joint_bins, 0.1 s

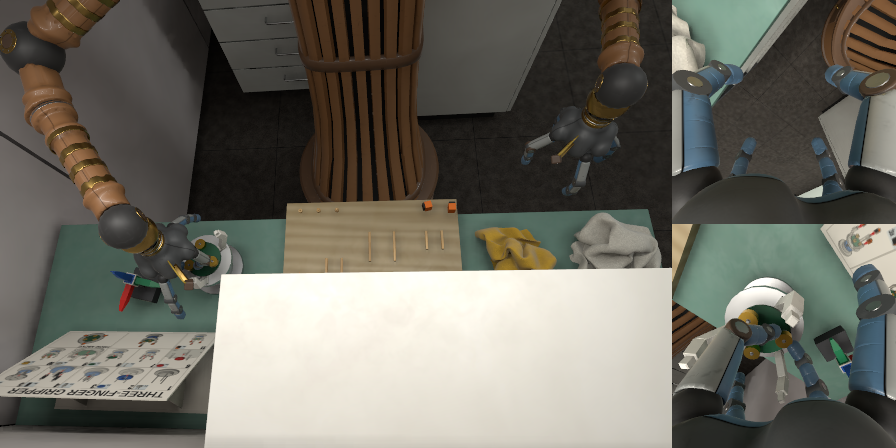R joints 72 72 -103 105 69 -82 129, 604 -417 134, 0 0 -100, -3 -100 0, 19, tips 0 -20 178, 119 0 176, 2 19 178, -119 0 175. L joints -59 -55 67 130 50 -97 104, 340 499 109, 0 0 -100, -1 -100 0, 150, tips 0 85 179, 85 0 179, 0 -84 179, -84 0 179. Torso joints 498. Base. Camera 861 50 1125, -33 -10 -94, -1 99 -10

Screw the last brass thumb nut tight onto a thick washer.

129 125 130 129 124 125 152 6 128 124 130 130 128 127 129 134 131 125 128 127 128 128 128 128 128 128 128 196 128 128 128 128 128 128 128 128 128 128 128 128 128 128 128 128
